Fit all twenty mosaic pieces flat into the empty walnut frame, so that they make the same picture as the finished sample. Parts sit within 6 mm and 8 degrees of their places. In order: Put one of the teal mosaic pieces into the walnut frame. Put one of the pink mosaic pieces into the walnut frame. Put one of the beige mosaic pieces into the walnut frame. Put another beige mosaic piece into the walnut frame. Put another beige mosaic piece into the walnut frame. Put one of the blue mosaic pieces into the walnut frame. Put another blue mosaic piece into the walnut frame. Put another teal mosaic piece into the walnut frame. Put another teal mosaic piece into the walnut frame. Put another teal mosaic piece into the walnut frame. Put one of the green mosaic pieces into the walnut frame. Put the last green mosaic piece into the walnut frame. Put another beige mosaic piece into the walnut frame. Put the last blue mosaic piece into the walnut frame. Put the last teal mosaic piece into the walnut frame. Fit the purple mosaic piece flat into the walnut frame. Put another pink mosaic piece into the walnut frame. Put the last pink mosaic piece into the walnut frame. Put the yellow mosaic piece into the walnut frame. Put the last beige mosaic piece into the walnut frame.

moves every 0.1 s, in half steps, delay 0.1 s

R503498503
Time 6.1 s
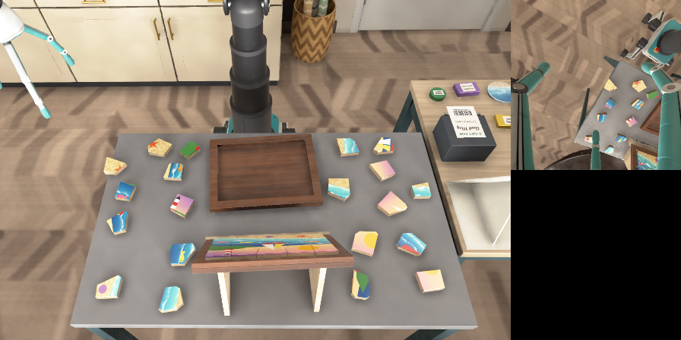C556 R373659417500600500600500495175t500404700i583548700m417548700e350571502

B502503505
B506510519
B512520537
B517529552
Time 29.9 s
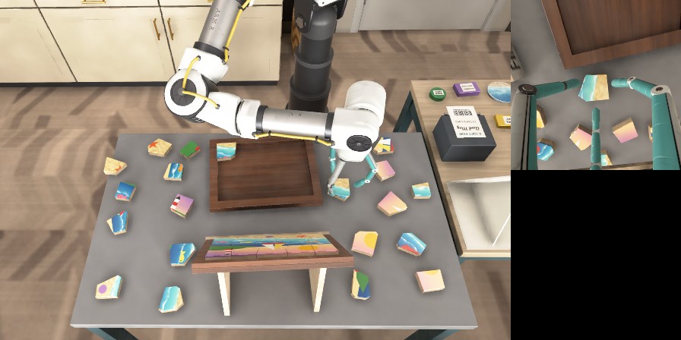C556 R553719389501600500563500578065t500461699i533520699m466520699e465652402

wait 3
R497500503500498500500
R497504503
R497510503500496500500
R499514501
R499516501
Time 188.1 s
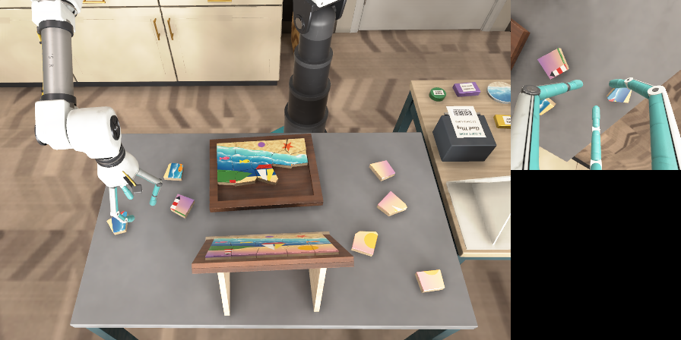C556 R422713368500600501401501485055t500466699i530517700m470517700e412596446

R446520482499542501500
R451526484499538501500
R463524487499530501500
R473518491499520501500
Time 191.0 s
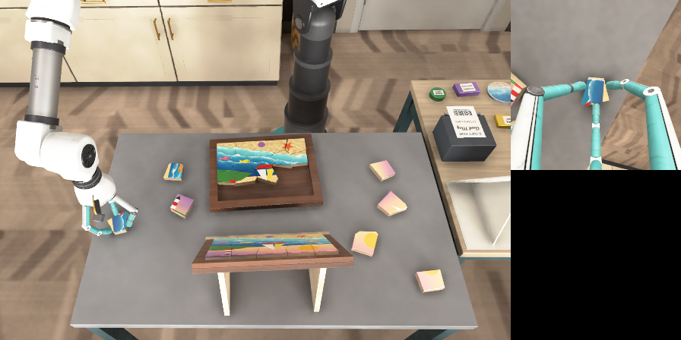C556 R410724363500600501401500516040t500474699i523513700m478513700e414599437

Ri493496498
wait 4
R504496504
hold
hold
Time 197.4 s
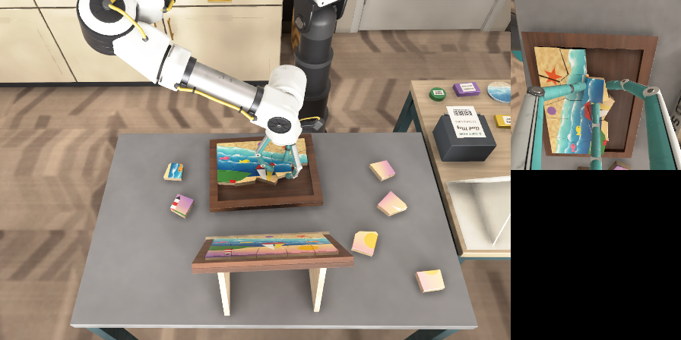C556 R514718400500600501459500409041t500473700i524513700m478513700e435607406

Rt500498500i502501500m498501500
Rt500498500i502501500m497501500
Rt500498500
hold
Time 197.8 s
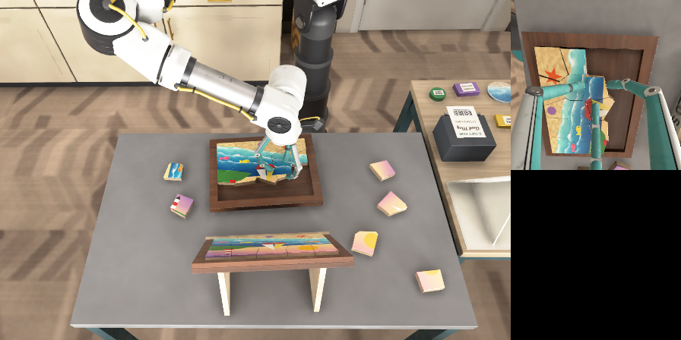C556 R514718400500600501459500409047t500470700i526514700m475514699e435607406

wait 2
R500488503
R497478503500502500500t500499500i501501500m499501500
R480470503500506500500
R458468504499514501500t500498500i502501500m498502500
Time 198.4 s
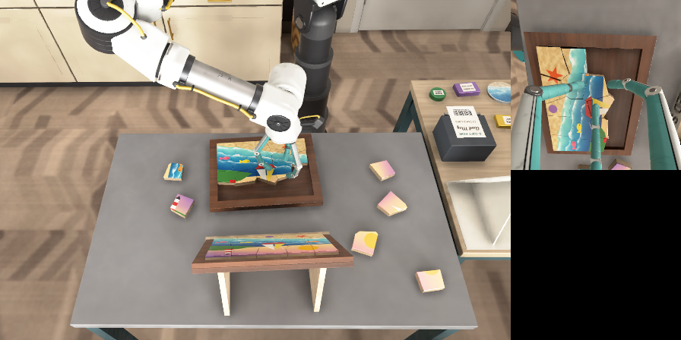C556 R512715400500600501457500410049t500469700i527515700m474515700e433606408

R427476508499522501500m498502500
R404484511500528500500t500498500i501501500
R389492510500532500500t500498500i501501500m498501500e428462614
R384496509500532500500t500498500i502502500m498501500e432462618
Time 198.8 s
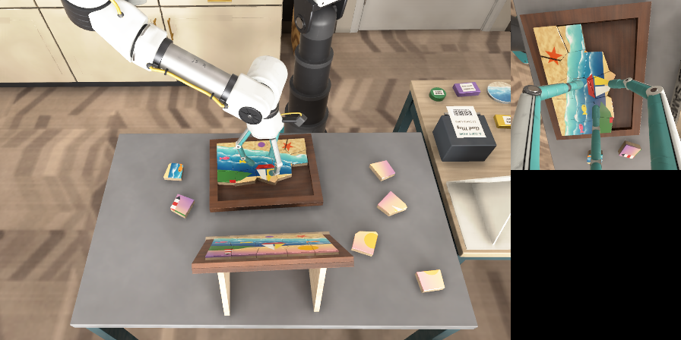C556 R496713400500600500442500418054t500466700i529516700m471517700e422600422

R383498510500532500500t500498500m498501500
R383498510500532500500t500498500m498501500
R383500510500534500500i502501500m498501500
R384498509499534501500t500498500m498501500e472466603
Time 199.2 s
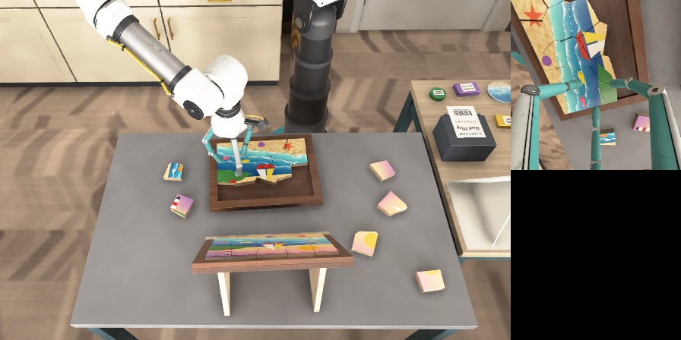C556 R477713401500600501429501430058t500464700i530518700m469518699e413593442

R384498509499534501500e479470595
R386498510500532500500e484474590
R389502510500532500500e491478577
R396508509500530500500e495484561
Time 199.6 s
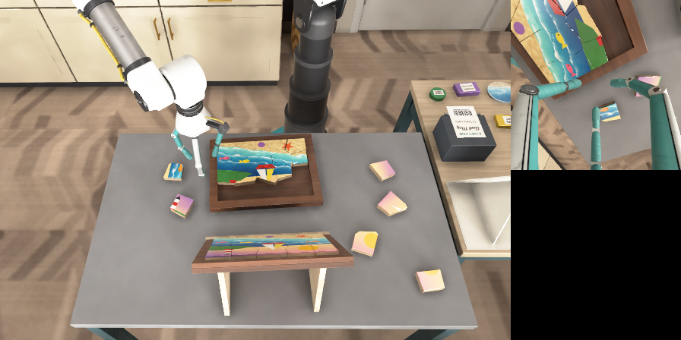C556 R457713402500600501416501445060t500463700i531518700m468518699e410588458

R412518505499526501500e497494538
R432526505499520501500e498502517
R453528503499514501500e499508504
R472522501
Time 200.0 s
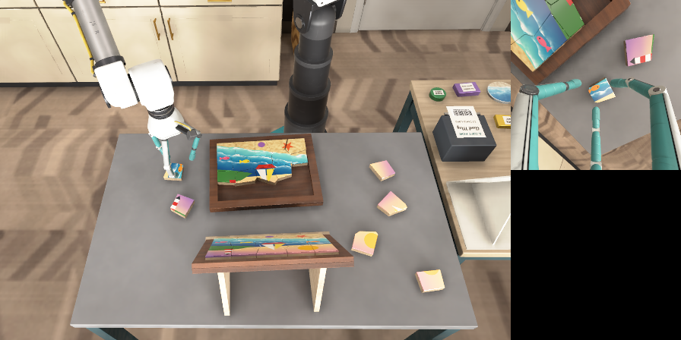C556 R442718403500600500409500458060t500463700i531518700m468518699e409587463

R486512500500504500500
hold
R501498501
hold
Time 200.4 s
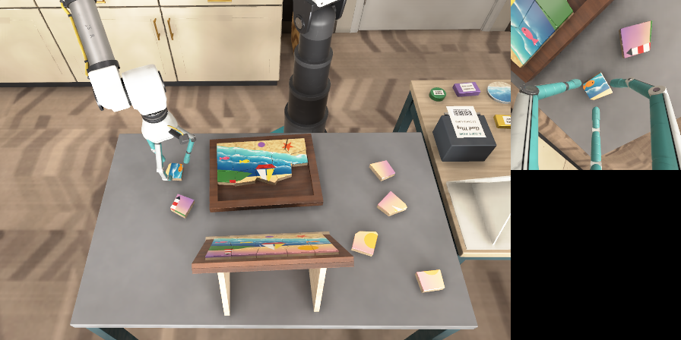C556 R441719403500600500409500459060t500463700i531518700m468518699e409588463

hold
hold
hold
R506498500
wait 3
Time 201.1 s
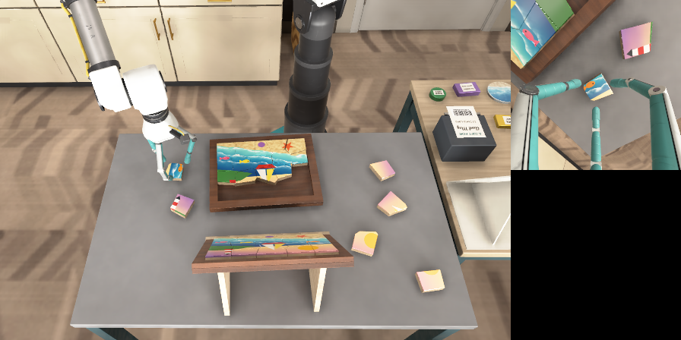C556 R441719403500600500409500459060t500463700i531518700m468518699e409588463

R501500499
R501504499
R501510499
R501514501
R501518501
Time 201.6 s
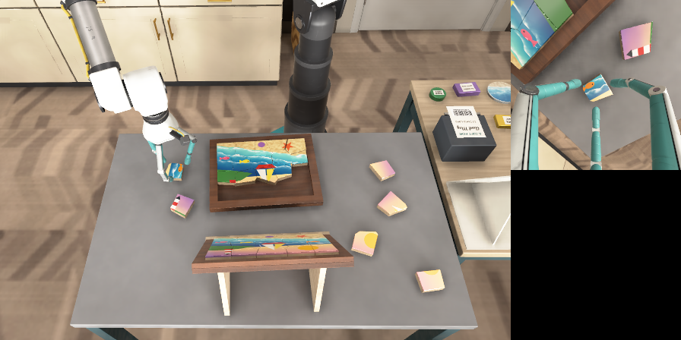C556 R441720402500600500409500459060t500463700i531518700m468518699e409588462

R503518500
R503514500
hold
R501502501
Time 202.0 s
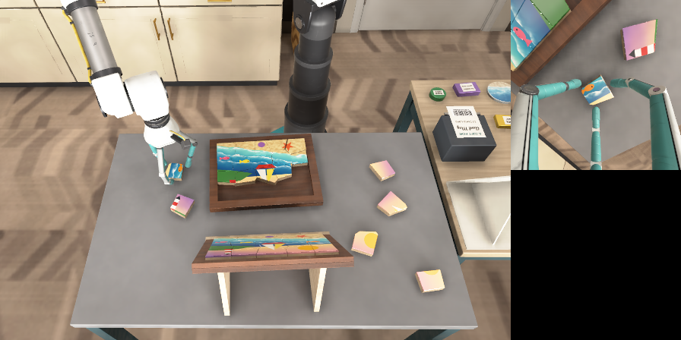C556 R441724402500600500409500459060t500463700i531518700m468518699e409589460

hold
Rt500503500i497498500m502499500
Rt500505500i495497500m504497500
Rt500505500
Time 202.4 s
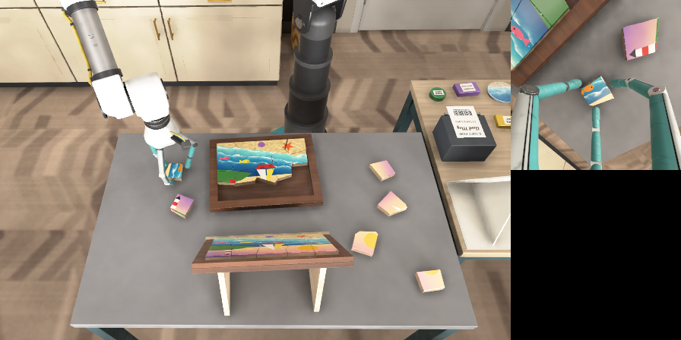C556 R441724402500600500409500459055t500466700i529517700m470517699e409589460

Rt500505500i495497500m504497500
Rt500505500m505498500
Rt500505499i493496498m506497499
Rt500506498i492495497m507496498
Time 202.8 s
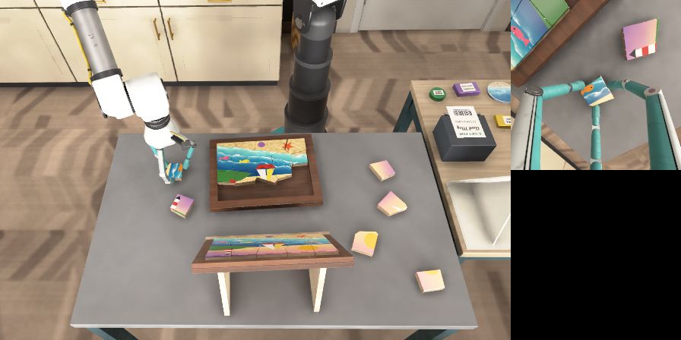C556 R441724402500600500409500459045t500471699i524514699m474515700e409589460

Rt500506498i491495497m508495498
Rt500506499i494497499m508494498
hold
hold
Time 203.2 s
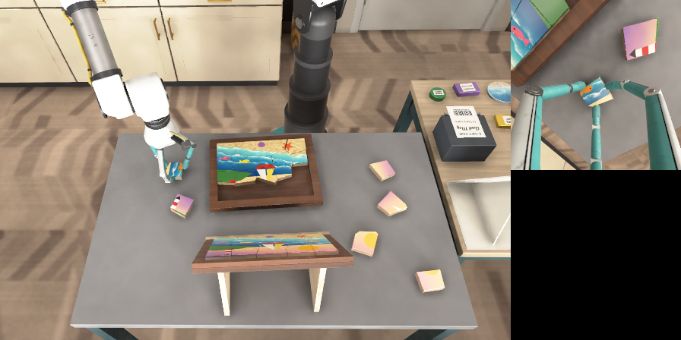C556 R441724402500600500409500459043t500472699i523513699m474515699e409589460

R501488501m507494498
R504476501500498500500
R507462501500496500500
R516454501501492501500e499492518
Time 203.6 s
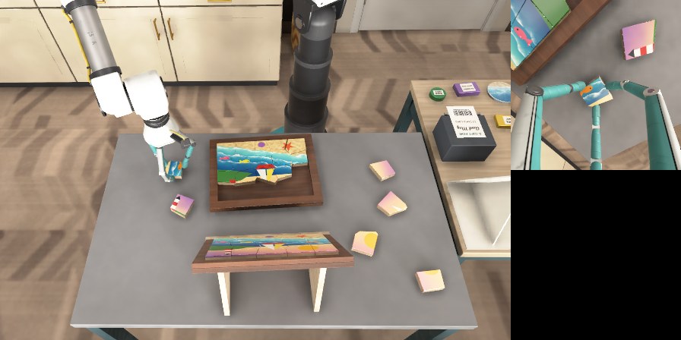C556 R442720402500600500409500458043t500472699i522513699m474515699e409588461

R537450499501482501500e499494510
R557450498500470500500e501498499
R572462497500462500500e502500480
R579476498500458500500e503506465
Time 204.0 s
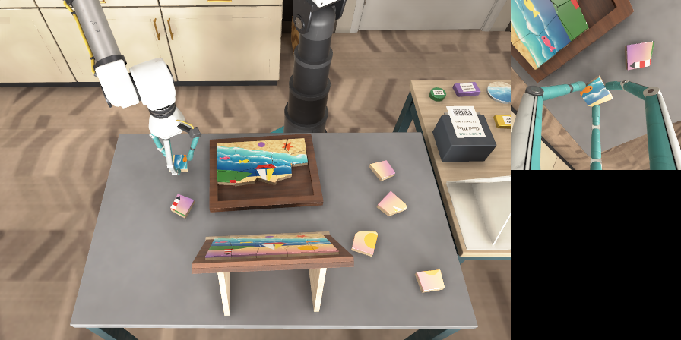C556 R449713402500600500417500445043t500472699i522513699m474515699e409587462

R585488498500456500500e504512452
R583494496500454500500e506514445
R583498496500454500500i495499499m507493498e508518439
R583498496500456500500e512520435
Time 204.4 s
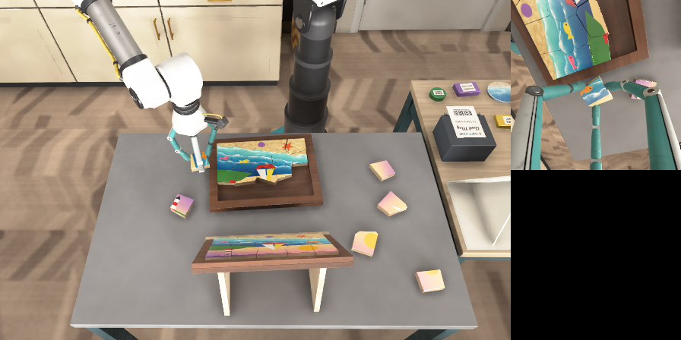C556 R464711402500600500435500424043t500472699i522513699m474515699e410589453

R582498498500456500500e514522436
R583498499500456500500e515520435
R583498499500454500500e519524433
R583498499500454500500
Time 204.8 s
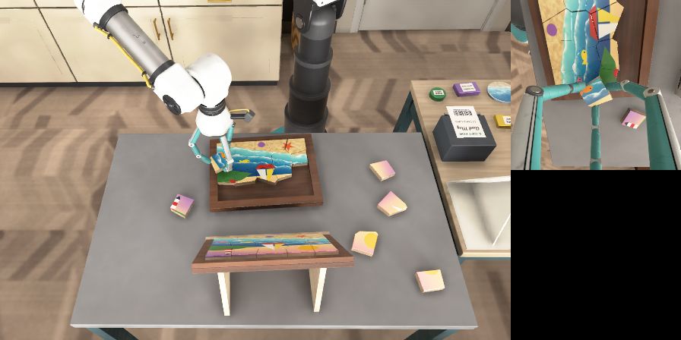C556 R480712401500600500461500408043t500472699i522514699m474514699e413593441

R583498499500454500500
R582498498500456500500
R582498498500456500500
R582498498500456500500i497497499
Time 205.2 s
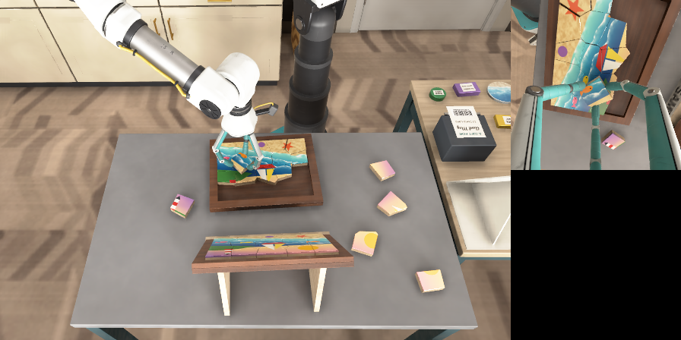C556 R492712401499600500484500401043t500472699i522514699m474514699e419598428

R583498499500454500500
R583498499500456500500
R582498498500456500500
R582498498500456500500
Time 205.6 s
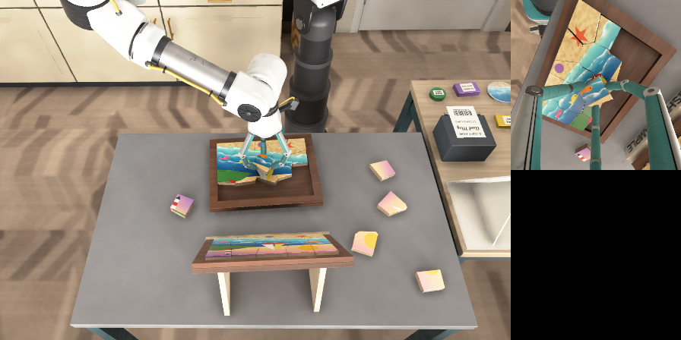C556 R508712400499600500515500401043t500472699i522513699m474514699e427603415

R582500498500454500500e555522433
R581504499500456500500e559520435
R578512499499458499500
R569522500499462499500
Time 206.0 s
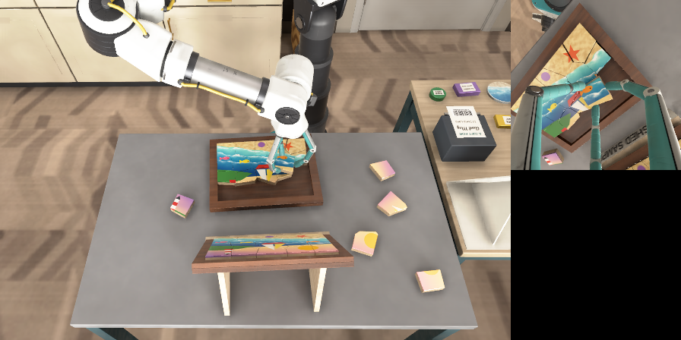C556 R521713400499600500538500407043t500472699i522513699m474514699e438608402

R554522501500470500500
R540516502500480500500
R523508502500488500500
hold
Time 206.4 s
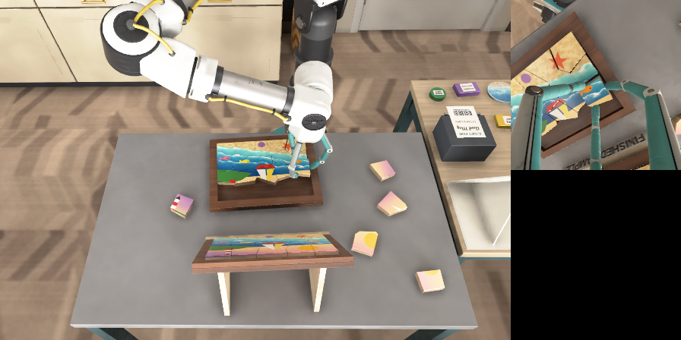C556 R529716400499600500551500414043t500472699i522513699m474514699e446612396

hold
hold
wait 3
R499498504
hold
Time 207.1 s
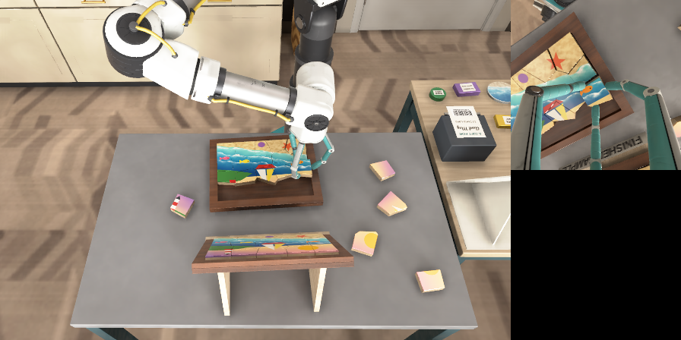C556 R529716400499600500552500414043t500472699i522513699m474514699e446612396

hold
hold
R500500503
R500504503
R500506503500498500500
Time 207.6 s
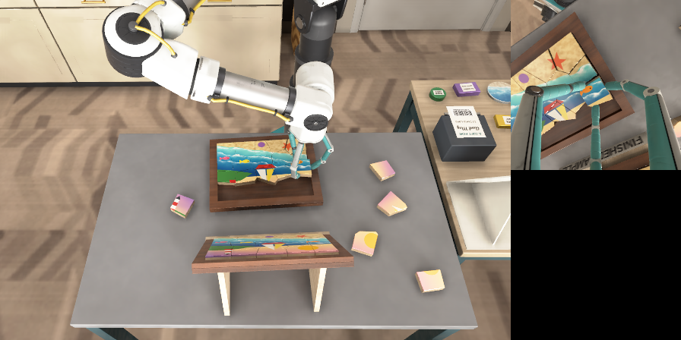C556 R528717400499600500552500414043t500472699i522513699m474514699e446612397

R500508503
R499504507
R496502510
hold
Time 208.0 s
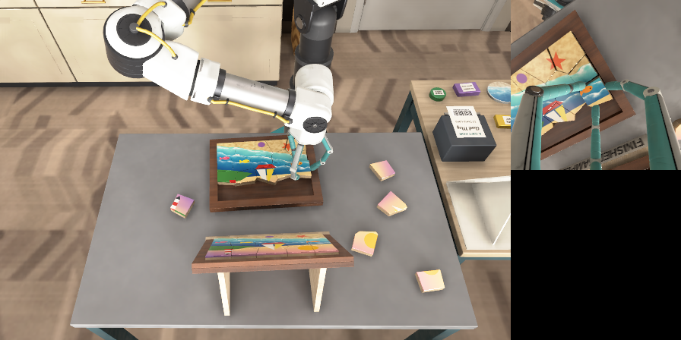C556 R528718400499600500552500415043t500472699i522513699m474514699e446612397

R499498507
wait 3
Rt500504499i497499499m506495498
Rt500501500i499500500m502498500
Rt500499500i501500500m499500500
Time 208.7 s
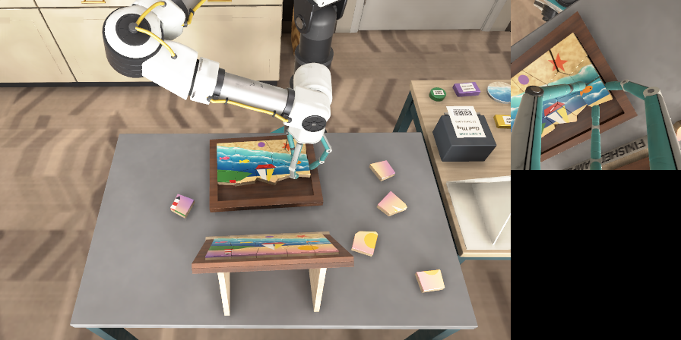C556 R528718401500600500552500415044t500472699i522513699m474515699e446612397

Rt500499500i501500500m499500500
Rt500498500i502501500m498501500
Rt500497500i502501500m498501500
Rt500497500i503502500m498501500
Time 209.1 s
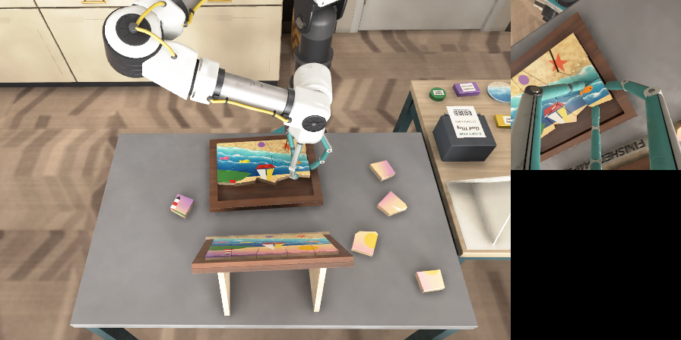C556 R528718401500600500552500415049t500469699i525514699m471516700e446612397

Ri504502500m500500499
Ri503502500m501500500
hold
hold
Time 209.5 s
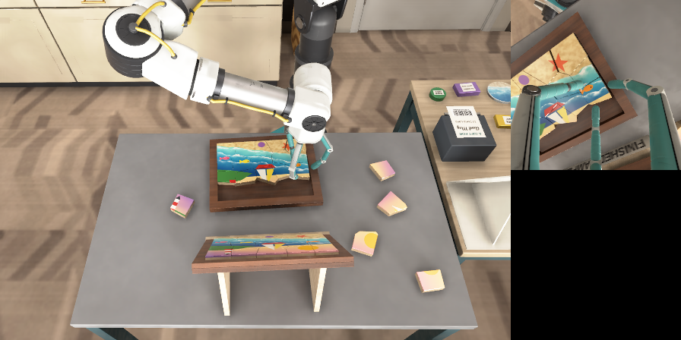C556 R528718401500600500552500415053t500467699i528516699m471516700e446612397

R500488503
R497478503t500499500i501501500m499501500
R480470498500508500500
R457470490500516500500t500498500i502501500m498501500
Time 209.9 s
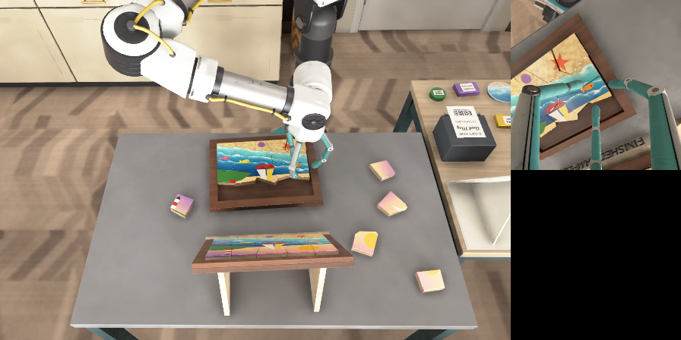C556 R527716401500600500552500414054t500466699i529517699m471517700e444611398

R429476479500526500500
R407486473500534500500t500498500i502501500m498501500
R393494470500538500500
R389496469500540500500t500498500i502501500m498501500
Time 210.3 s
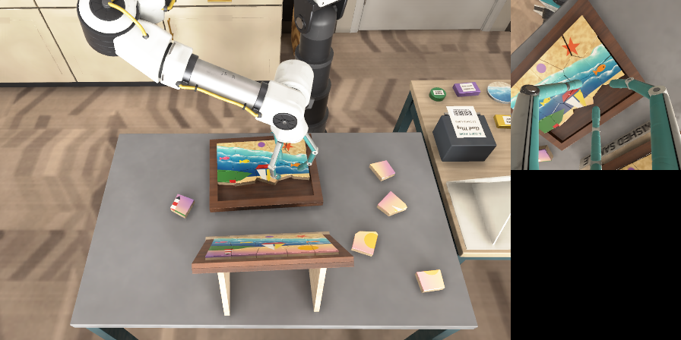C556 R512713396500600500535500406058t500464699i531518699m469518700e432605409

R390496468499540501500t500498500
R392498466499542501500t500497500i502501500m498501500e444468582
R390498468499542501500t500498500e450474579
R390498468500542500500t500498500i502501500m498501500
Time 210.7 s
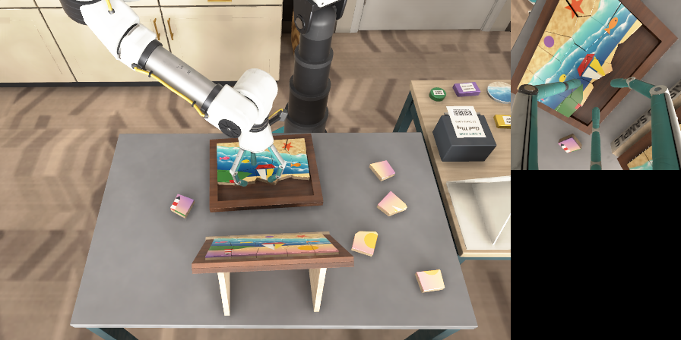C556 R493713389499600500510500401063t500461699i533519699m467519700e421599423

R389496469500540500500
R390496468500540500500t500499500i502501500m498501500
R390498468499540501500e475482559
R393498468499540501500
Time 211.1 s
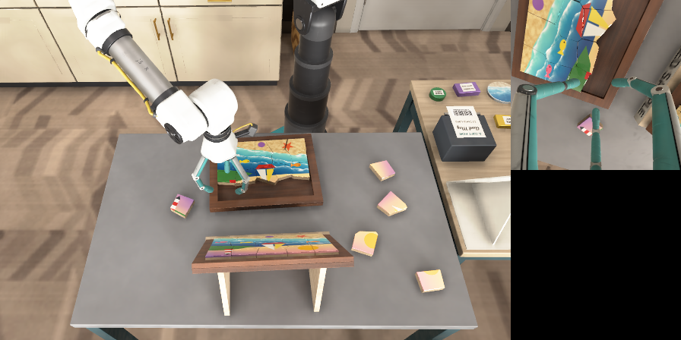C556 R473713383500600501485501401067t500460699i534520699m466520700e416595434

R394502469499540501500
R400508472500538500500
R417518477500530500500
R436526483499524501500
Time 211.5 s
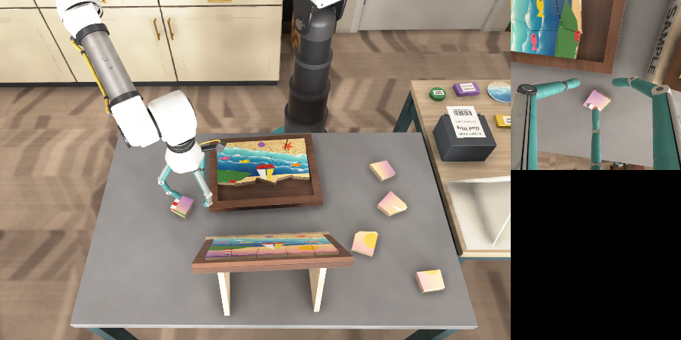C556 R455714377500600501463501407067t500460699i535520699m465520700e414593440

R457526490499516501500
R473520494499510501500
R486512498
R494504500
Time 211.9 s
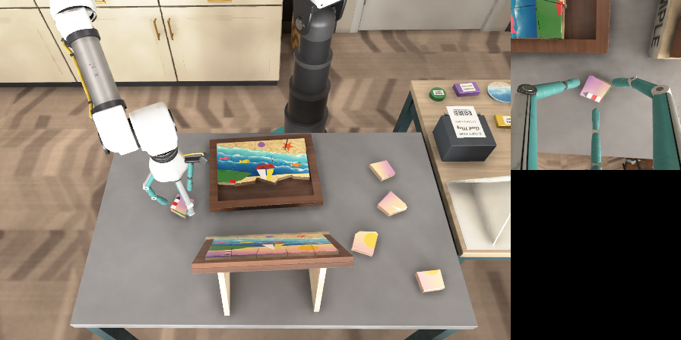C556 R449719375500600501456500410067t500460699i535520699m465520700e414594439

hold
hold
R503496503500502500500
hold
R501500501
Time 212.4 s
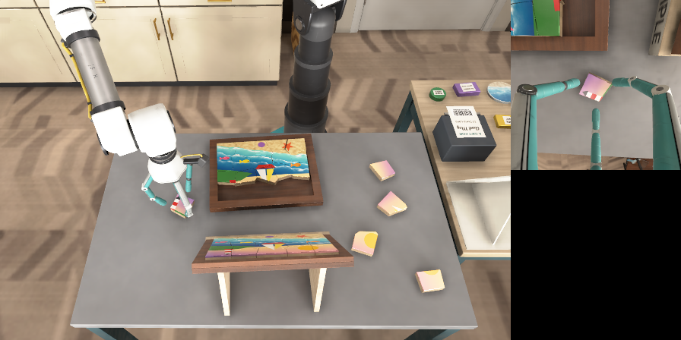C556 R449719375500600501456500410067t500460699i535520699m465520700e414594439

R503502500
R506508500
R506512500
R504514501
